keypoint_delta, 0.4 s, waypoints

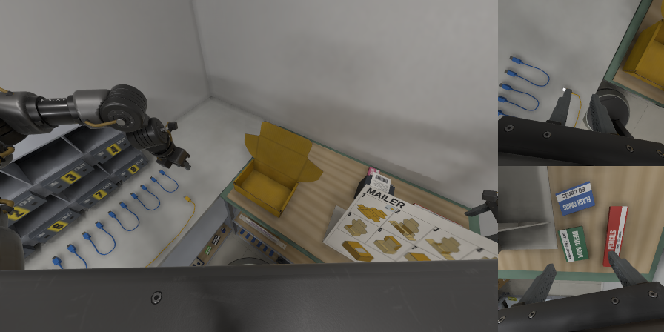R 778 582 161, -2 100 -5, 37 5 93, 87. L -249 509 366, 8 97 21, 92 0 -38, 32. Base. Head -1 54. Camera 750, 0 81 58, 100 0 0

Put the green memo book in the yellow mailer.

R508500478497501500501501498 L512500506500500499501500501 B500500502
